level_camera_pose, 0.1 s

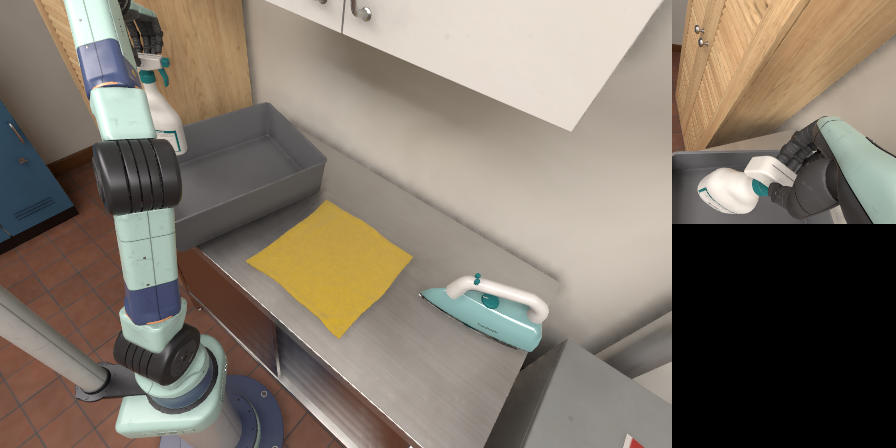R -412 398 804, 0 100 1, -3 -1 100, 18, tips 15 31 124, 20 64 125, 4 64 125, -13 62 122, -27 61 110. Camera 807, 6 76 65, 100 -8 0
R397600451500600501497499600018t500500500i500500500m500500500r500500500l500500500

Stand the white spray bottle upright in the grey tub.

R396603453500600501497499600004t501526490i500482493m500492497r500495498
